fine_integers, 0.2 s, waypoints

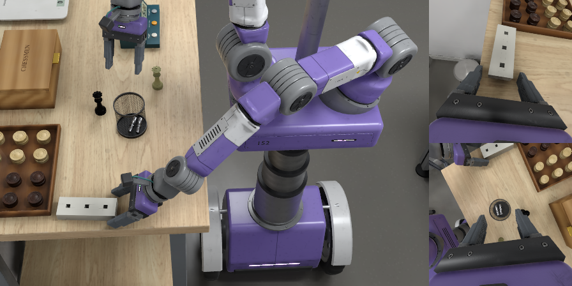R 19 -462 220, 37 -11 -92, -27 -96 1, 63. L 301 -491 22, -5 -74 -67, -100 7 0, 76. Camera 1017 -335 1251, -59 6 -81, 6 100 3
1897,-46226,22009,29952,-4144,5979,6272,30130,-49053,2215,16550,-17791,7352,7625

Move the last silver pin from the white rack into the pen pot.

283,-46265,24008,29990,-4133,6024,6995,30109,-48730,3115,16548,-17788,7349,7625
